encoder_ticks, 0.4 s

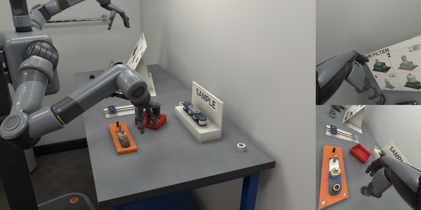R joints -36 47 51 127 92 -85 -34, 325 -490 86, 0 2 -100, 85 52 2, 44, tips 17 17 124, 26 77 125, 6 77 125, -13 40 67. L joints 83 88 -56 92 -91 76 -154, 592 281 321, 1 0 -100, -100 0 -1, 96, tips 17 13 122, 29 -106 123, 6 -107 125, -18 -107 121. Torso joints 644. Base. Camera -106 -1281 560, 48 78 -40, 85 -53 -2
1641,2587,2623,3491,3093,1081,1660,44,17,17,124,26,77,125,6,77,125,-13,40,67,2993,3049,1407,3089,1015,2916,291,96,17,13,122,29,-106,123,6,-107,125,-18,-107,121,644,0,0,2048

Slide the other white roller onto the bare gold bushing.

1750,2687,2539,3319,2997,1156,1760,44,17,17,124,26,77,125,6,77,125,-13,40,66,2994,3049,1406,3089,1015,2917,291,96,17,13,122,29,-106,123,6,-107,125,-18,-107,121,644,0,0,2048
